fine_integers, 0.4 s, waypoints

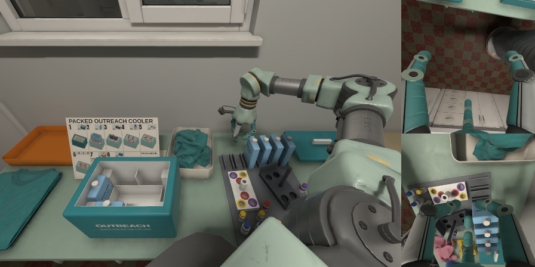R 412 -508 242, 2 8 -100, 31 -95 -7, 33, tips 0 -24 146, 21 12 147, -21 13 147. L 412 464 542, 0 0 -100, 0 -100 0, 142, tips 0 82 147, 71 -41 147, -71 -41 147. Base. Head -38 41. Camera 91 -53 730, 59 -46 -66, -62 -79 0
41207,-50847,24245,-30271,-4796,-436,3269,0,-2426,14635,2061,1207,14658,-2149,1256,14662,41161,46416,54189,31406,-1,-24,14210,0,8199,14658,7108,-4104,14653,-7109,-4102,14654,0,0,0,-6650,7199

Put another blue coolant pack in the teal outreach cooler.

39569,-60924,23643,-30169,-5916,-862,3299,0,-2405,14641,2087,1234,14670,-2155,1270,14657,41192,46385,54189,31404,0,-46,14210,0,8199,14658,7109,-4104,14653,-7109,-4102,14654,3,9,1,-6621,7196
